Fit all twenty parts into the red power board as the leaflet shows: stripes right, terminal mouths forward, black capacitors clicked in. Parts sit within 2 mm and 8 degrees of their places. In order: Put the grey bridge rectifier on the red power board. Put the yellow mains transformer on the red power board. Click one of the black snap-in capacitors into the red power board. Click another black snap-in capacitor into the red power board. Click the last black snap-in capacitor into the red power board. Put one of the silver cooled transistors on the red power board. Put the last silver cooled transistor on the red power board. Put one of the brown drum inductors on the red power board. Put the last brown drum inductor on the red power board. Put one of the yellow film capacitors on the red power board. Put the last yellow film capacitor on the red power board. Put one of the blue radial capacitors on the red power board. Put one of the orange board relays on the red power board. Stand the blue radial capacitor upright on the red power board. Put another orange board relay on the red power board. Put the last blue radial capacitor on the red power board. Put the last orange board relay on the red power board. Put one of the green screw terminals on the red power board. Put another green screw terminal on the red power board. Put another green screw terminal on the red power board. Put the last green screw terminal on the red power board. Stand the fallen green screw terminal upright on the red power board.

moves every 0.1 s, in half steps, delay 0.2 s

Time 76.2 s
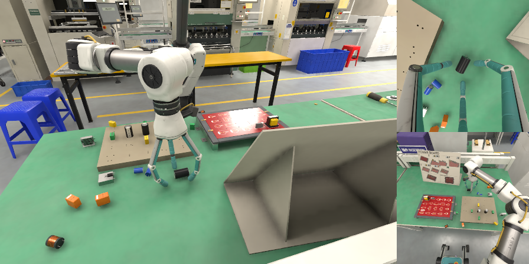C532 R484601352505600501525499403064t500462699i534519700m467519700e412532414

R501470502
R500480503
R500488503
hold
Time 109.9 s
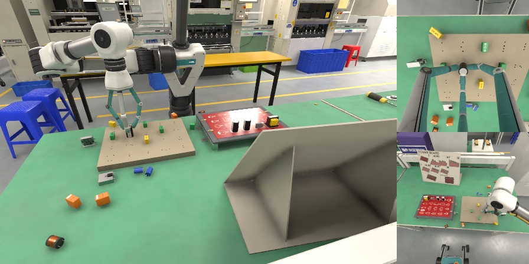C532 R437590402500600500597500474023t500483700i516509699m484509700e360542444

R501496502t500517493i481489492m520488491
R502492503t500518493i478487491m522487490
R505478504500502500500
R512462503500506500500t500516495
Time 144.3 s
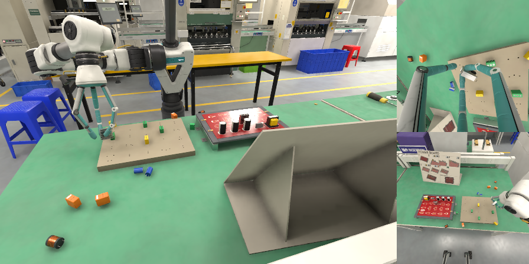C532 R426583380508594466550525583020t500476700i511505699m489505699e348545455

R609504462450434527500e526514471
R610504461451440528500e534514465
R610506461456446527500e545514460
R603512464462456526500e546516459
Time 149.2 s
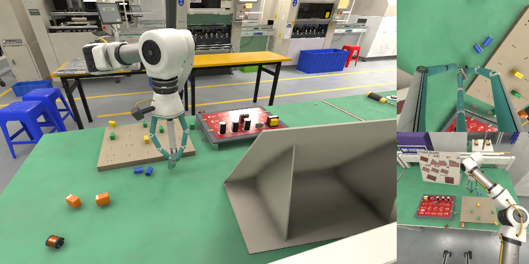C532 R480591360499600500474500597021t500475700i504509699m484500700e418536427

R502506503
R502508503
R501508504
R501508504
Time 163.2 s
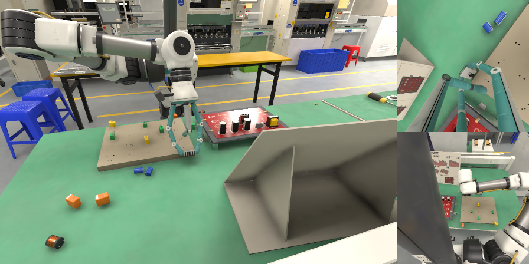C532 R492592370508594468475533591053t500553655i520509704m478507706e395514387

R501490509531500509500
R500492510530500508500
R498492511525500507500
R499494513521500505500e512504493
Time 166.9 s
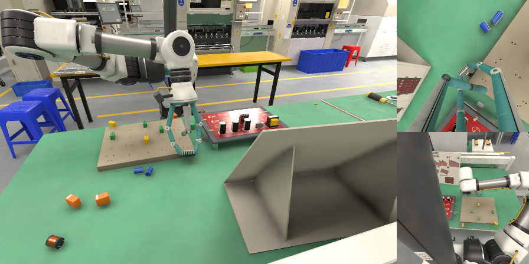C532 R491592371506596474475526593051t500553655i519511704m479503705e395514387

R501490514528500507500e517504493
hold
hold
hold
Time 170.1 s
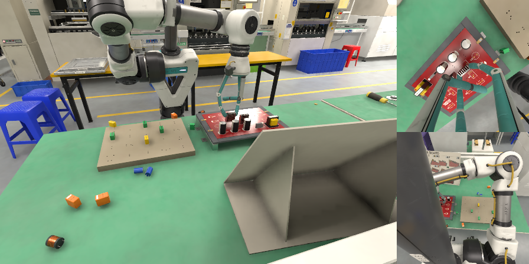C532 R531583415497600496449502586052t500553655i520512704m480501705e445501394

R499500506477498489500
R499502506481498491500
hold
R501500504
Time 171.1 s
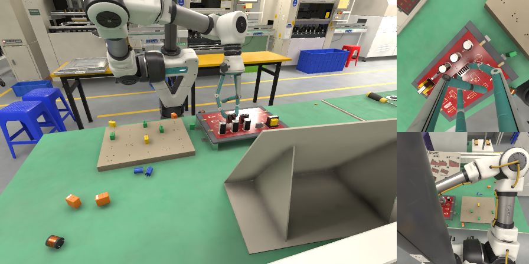C532 R531584415505598481448519583052t500553655i520512704m480501705e443496397

R500504503497502500500e500496503
R500504503
R500506503
R501506502
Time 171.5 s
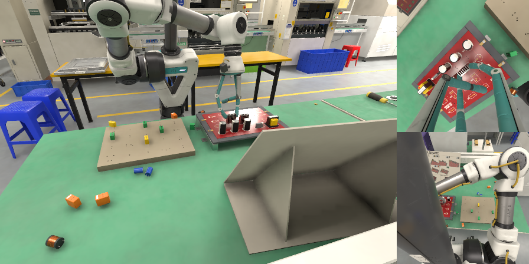C532 R531584415505598479449520584052t500553655i520512704m480501705e443495398

R501506502
R502506503
R502506503
hold
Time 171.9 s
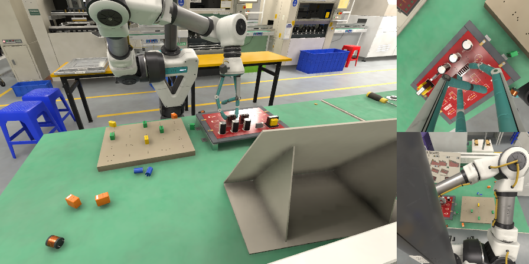C532 R531585415504598479449520584052t500553655i520512704m480501705e443495398

hold
hold
Ri505503500m490506500
Ri509505500m488507500
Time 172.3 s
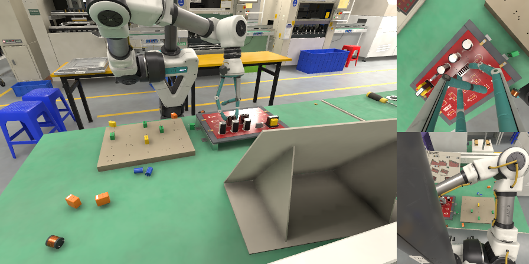C532 R531586415504598479449520584052t500553655i520512704m480501705e444496398

Ri512507500m488507500
Ri507504499m493506499
Ri500500497m501506497
Rm502507497
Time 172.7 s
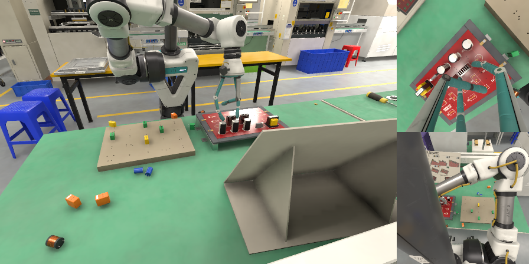C532 R531586415504598479449520584067t500553655i530518704m468508705e444496398

Ri497498497m503505497
Rm503502498
Rm503501498
hold
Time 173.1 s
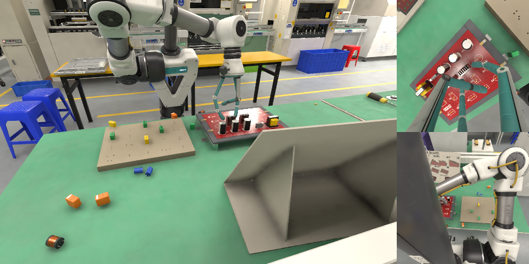C532 R531586415504598479449520584065t500553655i527516700m471515701e444496398

hold
R501480502t500441541i492495500m508495500
R497462500500502500500t500427544i497498500m503498500
R483446487499512496500t500432533i500500499m499500500
R464444472501526492500t500466508m496502500e437482502
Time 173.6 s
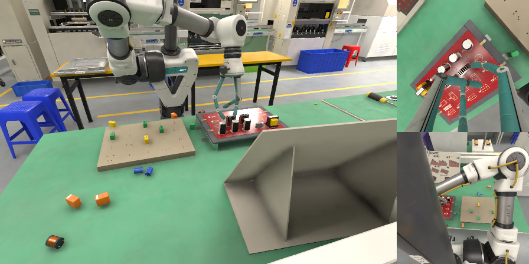C532 R531585415504598479449520584038t500523682i523514700m477513700e444496398

R442456451503544483500e402490492
R424474437505560476500e382520470
R415486428507572472500e371534466
R414492427509578471500e371534476
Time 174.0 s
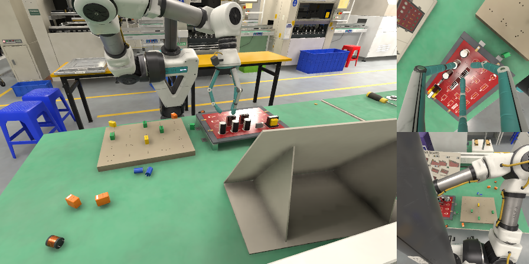C532 R525577409507598479464522591045t500471700i525515699m474514700e435493398

R416496430510582470500e372526492
R422496433510586470500e377524501
R424498434514588468500e377526508
R426500436516588468500e385530512
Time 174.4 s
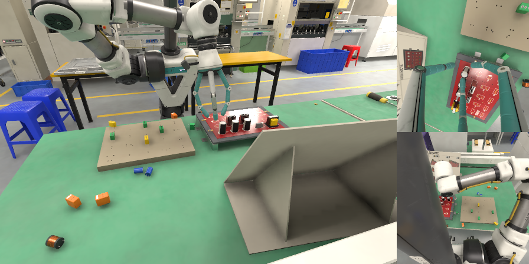C532 R512576397514597480509519598046t500471700i525515699m474514700e414497394

R428498439518588467500e389550504
R429498443520590466500e390564502
R430500442522590466500
R430500442524592465500
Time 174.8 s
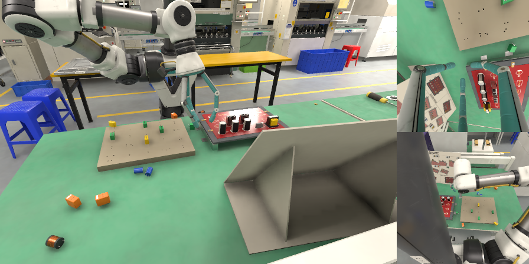C532 R500576386522595480557504582046t500471700i525515699m474514700e395502395

R430500442527592466500
R431500444530592466500e406550531
R433500442531590465500
R434498444531590465500
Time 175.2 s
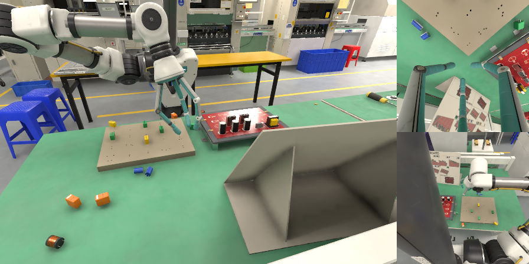C532 R490576376530593480588480543046t500471700i525515699m474514700e378512397

R435498446534590465500
R437500447537588466500e430552536
R437500447538588464500e437546539
R437500447541588465500
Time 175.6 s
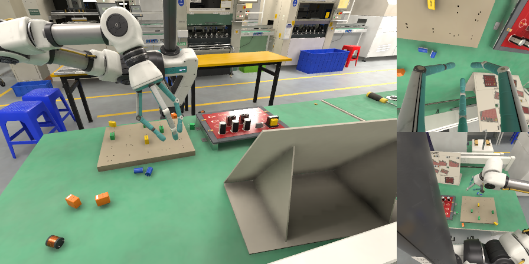C532 R479576366538590480591459490046t500471700i525515699m474514700e365520402

R437498447543586464500
R435498446544586465500
R435500446546584464500
R435498446548584465500
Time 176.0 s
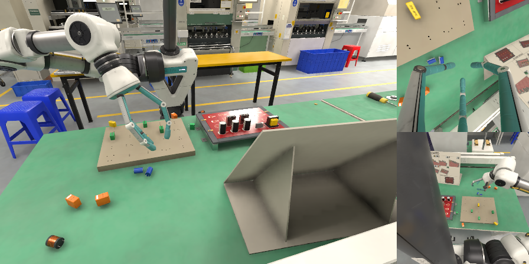C532 R470576357546586480564452441046t500471700i525515699m474514700e355527408

R435500446550582463500
R434500444551582465500e471532528
R434500444554580465500e474524529
R434498444554578465500
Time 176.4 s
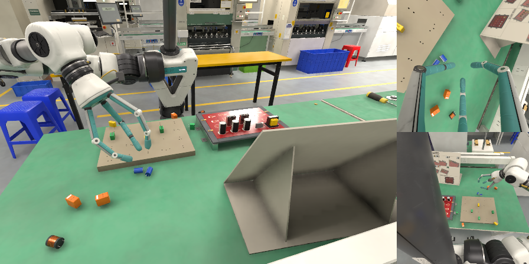C532 R460576348554582480520465408046t500471700i525515699m474514700e348534413

R433498442557576466500
R433500442557574466500
R430500442560574466500
R430500442560572466500
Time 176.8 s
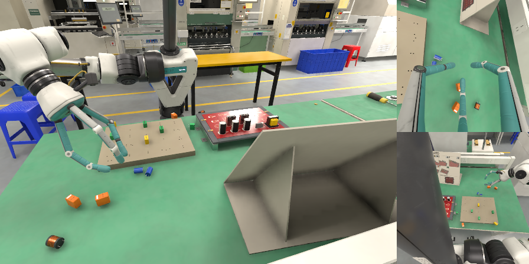C532 R449576338561577480474496404046t500471700i525515699m474514700e344538417

R428500439561570468500
R428504439561568468500
R427508437561566468500
R426514436561562468500e509500486
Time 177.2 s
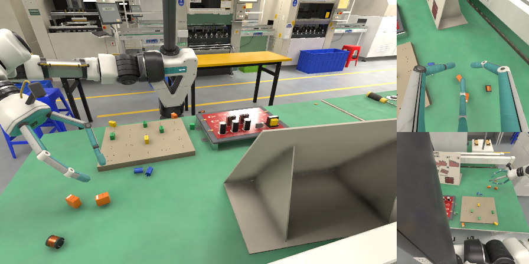C532 R438576328567572481442534426046t500471700i525515699m474514700e342541419

R424522434562560470500e516492478
R424532434560556471500
R431546439557552473500
R439560448551548475500
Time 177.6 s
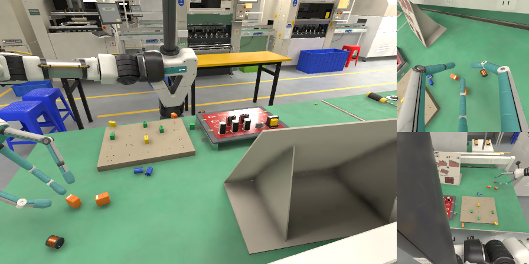C532 R426579317572567481431565467046t500471700i525515699m474514700e343541418

R458568464545540480500
R476566478535530484500
R501554487522518489500
R517538493
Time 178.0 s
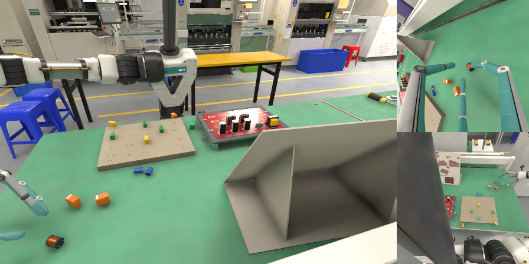C532 R417589309576562481437578505046t500471700i525515699m474514700e345542414

R519520496
R513508501
hold
hold
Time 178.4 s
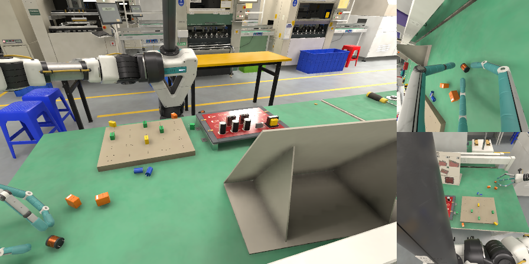C532 R419595307577561481441579514046t500471700i525515699m474514700e347544411

hold
hold
R511502502500500503500t500502500i499499500m503499499
R522508499t500508498i490494498m511494497
R528514497t500502500i499499500m502499500
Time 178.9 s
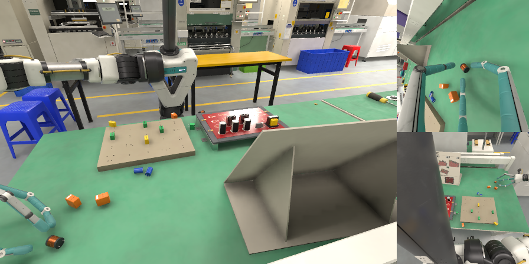C532 R419596307577561481441579514046t500471700i525515699m474514700e347544411

R528516497t500506499i493496499m507496499e516494481
R522514499t500497501i504502501m495503501
R517508500
R511504502m495503501
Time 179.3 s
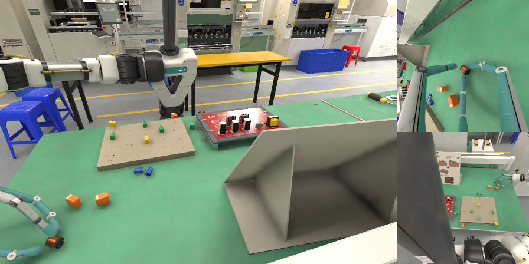C532 R423598306576562481440579514032t500477699i520512699m481511699e348544410

hold
hold
hold
hold
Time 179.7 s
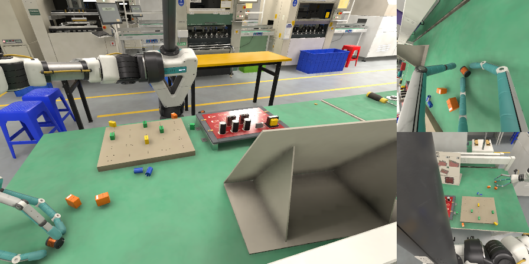C532 R425600306576562481440579514041t500473699i523513699m477514699e349543409

hold
hold
hold
R502494503
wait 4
Rt500504500i493496502m508495502
hold
Rt500504500i492495501m509495501
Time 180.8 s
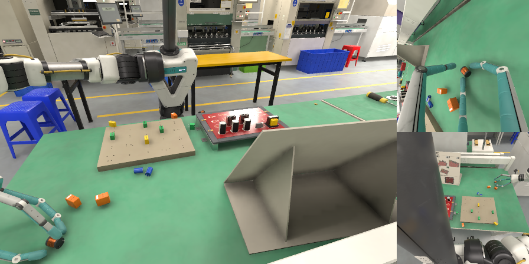C532 R425599306576562481440579514041t500473699i523513699m477513700e349543409

Ri489494499m512493498
Ri489494498m510494498
Ri488494498m513493497
Ri487495497m513496497
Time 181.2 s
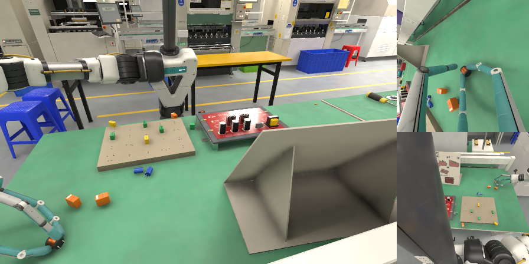C532 R425599306576562481440579514023t500478699i515508701m486506701e349543409

Rm513498497
Ri487497497m511500498
hold
hold
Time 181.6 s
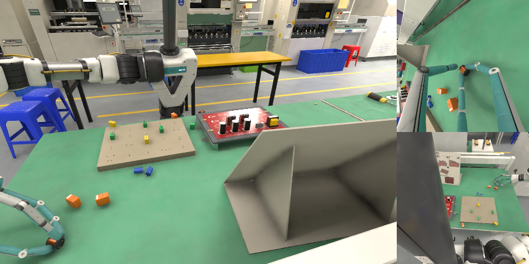C532 R425599306576562481440579514021t500478699i514505702m487503701e349543409

R500478503
R504460505498500501500
R520440520491494509500
R540436540483484517500
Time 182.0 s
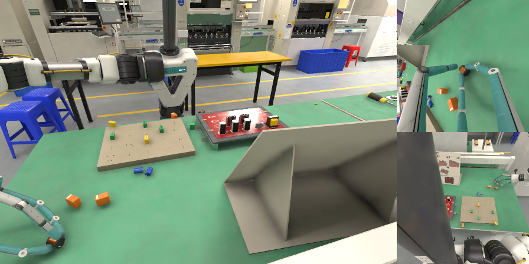C532 R425598306576562481440579514021t500478699i514505702m486504702e349543409

R563442563474472526500
R578456577468462534500e497478510
R587472582464454539500e504474505
R589480584461448541500e509472499
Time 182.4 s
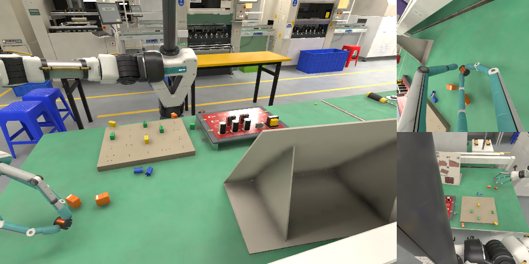C532 R431590312572567482432573501021t500478699i514505702m486504702e347540412

R589486584462442543500e518470487
R586488581463438544500e526464481
R585490579465436543500e534460472
R583490580467434544500e544450468
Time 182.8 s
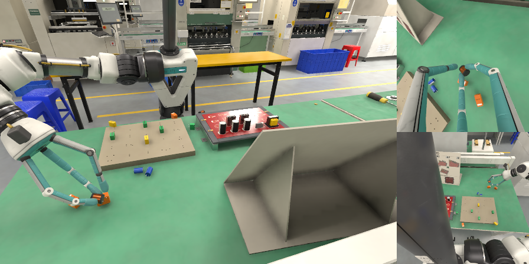C532 R444588325560579485422553465021t500478699i514505702m486504702e348536412

R582492579470430544500
R582492579474428542500
R584494577478426541500
R587496578482426540500e580442454
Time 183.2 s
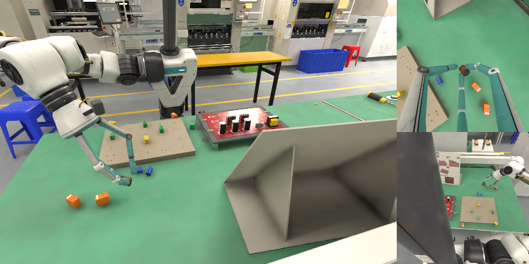C532 R456587338544589489433525430021t500478699i514505702m486504702e354528408

R588496579484424539500e590440454
R587496582487424537500e600442454
R587498582492426536500e606448455
R587500582495428534500e613452457
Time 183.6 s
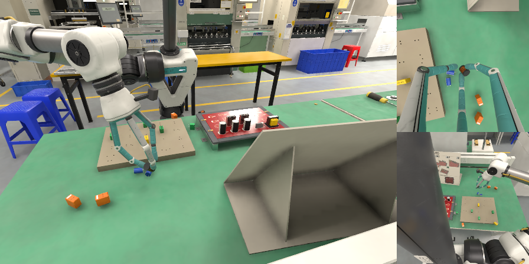C532 R468587351527596494464504407021t500478699i514505702m486504702e367518401

R590502583498432531500
R587506582500438527500
R579510574502448523500
R567518565503460518500
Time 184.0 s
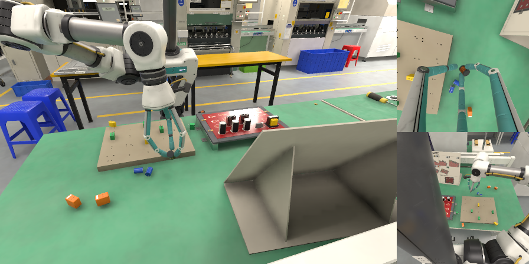C532 R481588364510599498504497400021t500478699i514505702m486504702e385509395

R545528544503476510500
R523534525502488503500e529508486
R508528514
R499518513
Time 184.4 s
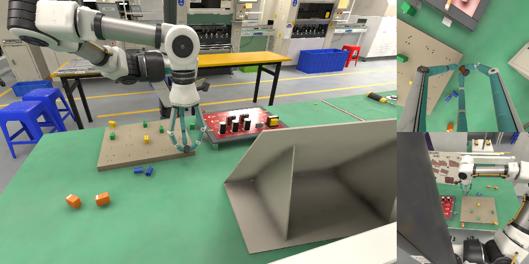C532 R490591374500600500525500403021t500478699i514505702m486504702e400506390

R499504516
R496498518
R497494517
R497492517
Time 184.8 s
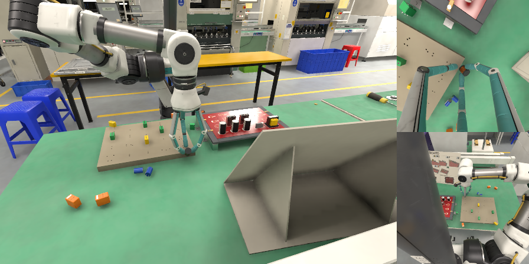C532 R490594375501600500526500403021t500478699i514505702m486504702e401507390

R497494517
R497494517
hold
hold
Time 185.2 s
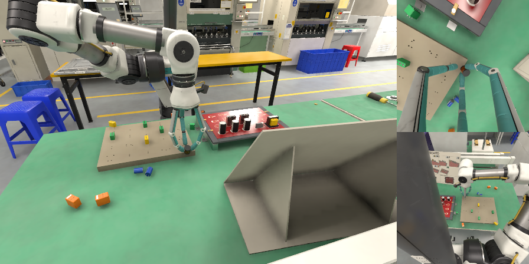C532 R490594378501600500526500403021t500478699i514505702m487505702e400506390

R501496504498500501500
R502498503
R501498502500500500500
R501498502
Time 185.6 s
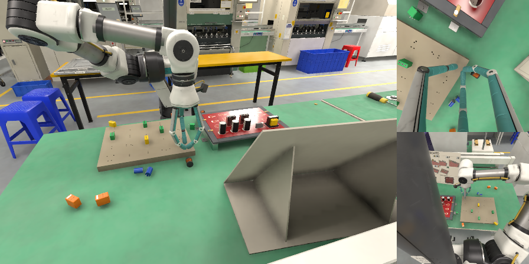C532 R489594379501600500526500403010t500478699i505503700m495504700e399506391

hold
hold
hold
R501484502t500507500i506503499m494503499
R501468502t500502500i513507499m488506499
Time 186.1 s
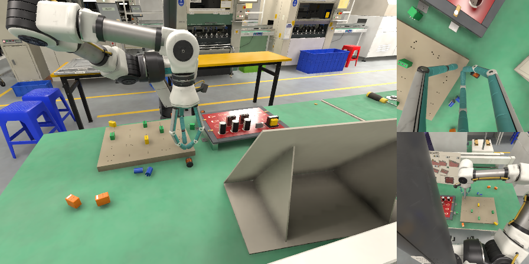C532 R489594379501600500526500403010t500478699i505503700m495504700e399506391

R501450502t500495500i517510500m484509500
R500444503t500491500i514508500m487507500
R501462504
R501484504
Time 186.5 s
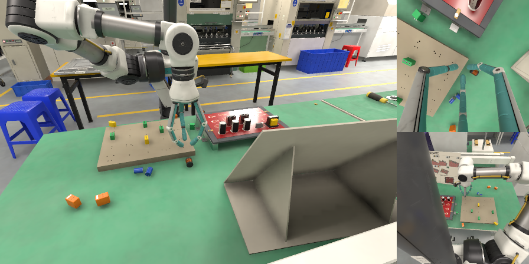C532 R490589379501600500526500403031t500477699i519511699m482511700e399505391

R502500503t500499500
hold
hold
hold
